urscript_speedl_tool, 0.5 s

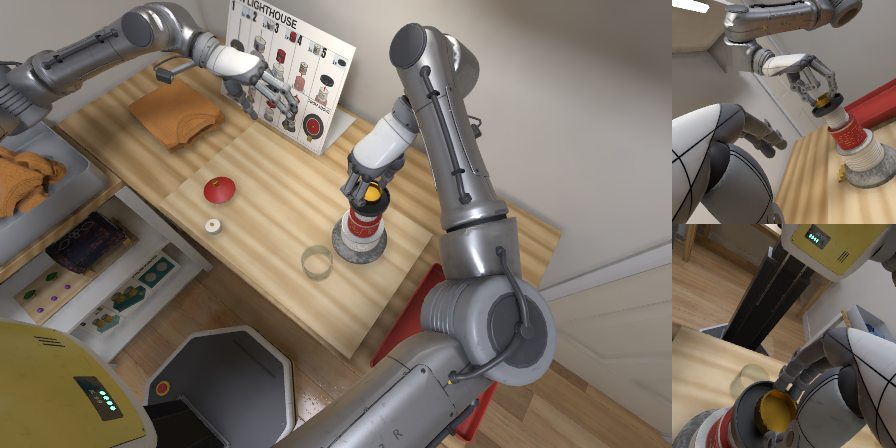R 83 497 314, 0 100 0, -84 0 -55, 39, tips 14 24 134, 26 79 135, 7 79 135, -11 43 69. L -128 491 502, 44 88 -16, -83 47 30, 99, tips 9 7 133, 26 -109 135, 7 -109 135, -11 -43 71. Base. Camera 1537, 3 90 44, 100 -3 0

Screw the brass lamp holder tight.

speedl(in_tool([0.000, 0.001, 0.008, 0.02, 0.01, 1.44]), a=5) # right
rq_move(199) # right
set_thumb([0.002, 0.014, -0.006]) # right
set_index([-0.001, -0.009, -0.001]) # right
set_middle([-0.001, -0.007, -0.002]) # right
set_ring([0.000, 0.001, -0.009]) # right
speedl(in_tool([0.001, 0.000, 0.000, 0.00, 0.00, 0.00]), a=5) # left
rq_move(11) # left
set_thumb([0.000, 0.000, 0.000]) # left
set_index([0.000, 0.000, 0.000]) # left
set_middle([0.000, 0.000, 0.000]) # left
set_ring([0.000, 0.000, 0.000]) # left
set_base([0.000, 0.000, 0.000])
